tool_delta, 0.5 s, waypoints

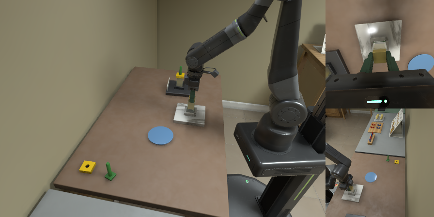R 150 553 816, 0 100 0, -20 0 -98, 31. Camera 663, 1 60 80, 100 -1 0

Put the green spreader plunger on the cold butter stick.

R500500498500500500514
